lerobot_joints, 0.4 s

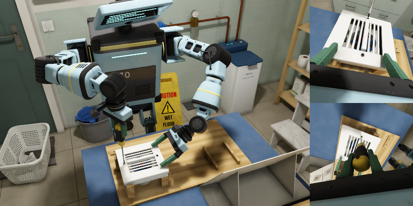R joints 122 21 -102 75 -70 91 107, 529 -115 296, 0 0 -100, -81 -59 0, 33. L joints 116 21 -144 83 -147 -34 58, 526 32 131, 6 -85 -53, -100 -7 0, 109. Torso joints 501. Base. Camera 1322 -148 988, -79 17 -59, 24 97 -3
{"right_j1.pos": 121.8, "right_j2.pos": 20.7, "right_j3.pos": -101.8, "right_j4.pos": 75.3, "right_j5.pos": -70.3, "right_j6.pos": 90.7, "right_j7.pos": 106.7, "right_grip.pos": 30, "left_j1.pos": 116.4, "left_j2.pos": 20.7, "left_j3.pos": -143.6, "left_j4.pos": 83.2, "left_j5.pos": -147.2, "left_j6.pos": -34.3, "left_j7.pos": 57.8, "left_grip.pos": 100, "t1.pos": 501.5, "forward.pos": 0.0, "left.pos": 0.0, "turn_left.pos": 0.0}

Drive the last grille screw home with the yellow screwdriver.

{"right_j1.pos": 118.5, "right_j2.pos": 21.8, "right_j3.pos": -96.3, "right_j4.pos": 75.5, "right_j5.pos": -74.1, "right_j6.pos": 94.0, "right_j7.pos": 52.7, "right_grip.pos": 0, "left_j1.pos": 116.1, "left_j2.pos": 20.3, "left_j3.pos": -144.0, "left_j4.pos": 83.0, "left_j5.pos": -147.3, "left_j6.pos": -34.1, "left_j7.pos": 58.0, "left_grip.pos": 100, "t1.pos": 501.1, "forward.pos": -0.2, "left.pos": 0.2, "turn_left.pos": 0.0}
